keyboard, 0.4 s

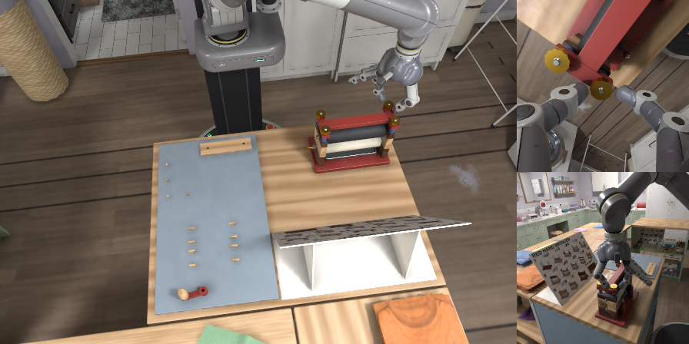R 347 853 789, 0 100 0, -65 1 76, 33, tips 0 -29 176, 30 125 157, 0 27 178, -30 123 158. Base. Camera 1055, -3 84 54, 100 4 0

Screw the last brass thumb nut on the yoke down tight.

> x10 thumb 0 6 0 middle 0 -4 0
